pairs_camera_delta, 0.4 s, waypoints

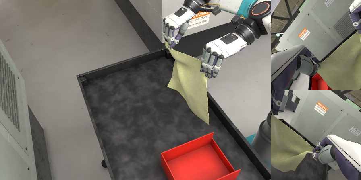R 138 -169 958, -13 81 57, -85 20 -48, 0, tips 17 50 120, 21 63 123, 5 44 121, -13 49 119, -28 51 106. L 221 -62 806, -26 80 55, 89 -1 45, 0, tips 15 -43 123, 22 -53 121, 3 -47 123, -12 -48 119, -28 -50 106. Camera 1698, -8 -66 -74

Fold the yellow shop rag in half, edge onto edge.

R: position x=+23 y=+11 z=-1 rotation rx=-8.8 ry=+11.5 rz=-5.4 thumb thumb_x=+0 thumb_y=+4 thumb_z=-2 index index_x=-1 index_y=-6 index_z=-1 middle middle_x=+0 middle_y=+0 middle_z=+0 little little_x=+0 little_y=+0 little_z=+0 | L: position x=-17 y=-14 z=-20 rotation rx=-10.9 ry=+10.7 rz=+3.1 thumb thumb_x=+2 thumb_y=-23 thumb_z=-11 index index_x=-2 index_y=+12 index_z=-4 middle middle_x=+1 middle_y=+5 middle_z=-3 ring ring_x=+0 ring_y=+0 ring_z=+0 little little_x=+0 little_y=-1 little_z=+0
